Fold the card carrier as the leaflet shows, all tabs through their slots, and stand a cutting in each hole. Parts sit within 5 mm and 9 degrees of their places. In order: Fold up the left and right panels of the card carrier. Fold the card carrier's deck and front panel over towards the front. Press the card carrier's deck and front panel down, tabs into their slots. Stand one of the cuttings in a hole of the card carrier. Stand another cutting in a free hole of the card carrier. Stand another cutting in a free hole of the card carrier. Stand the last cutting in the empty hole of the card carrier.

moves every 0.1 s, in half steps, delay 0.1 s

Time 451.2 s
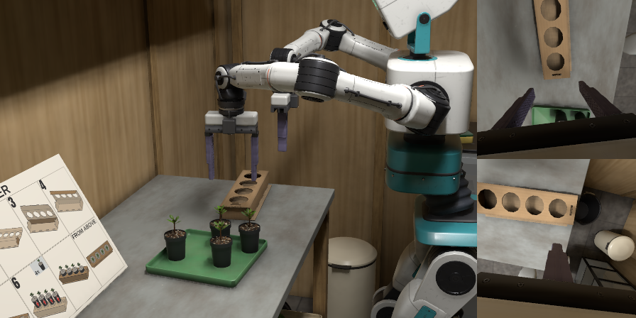C517 R532642703499600500524501597000e572566764 L492642641499600500599501487091e539567585

R608500535e546486561 L475504384500460500500
R590502530 L475504388498462500500
R563502520 L476504394498464500500
R538502508 L479508413500470500500
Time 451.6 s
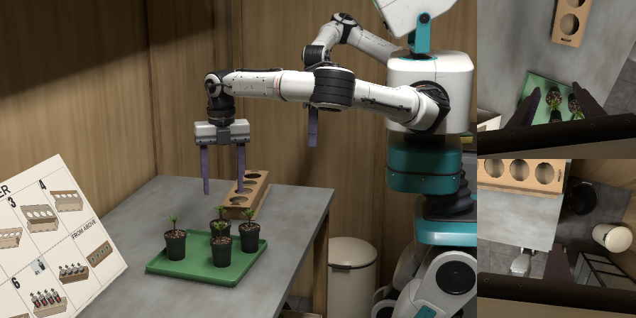C517 R553641709498600500524501597000e582563777 L486642616499600500599501517072e546570572

L490510441500480500500
R502500500 L498508468498490500500
hold
hold
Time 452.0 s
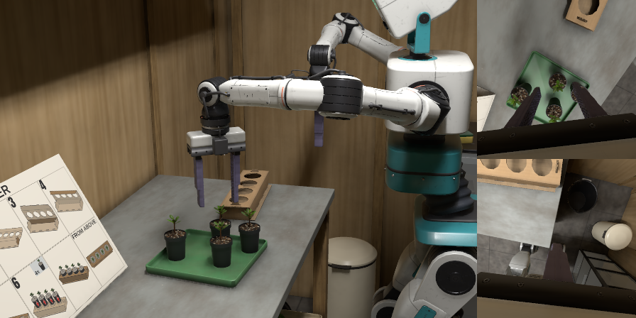C517 R557641710499600500524500597000e584563779 L484644605499600501595500530072e549573566

hold
L500500500
L500504500
L502520502
L506540504e498506500
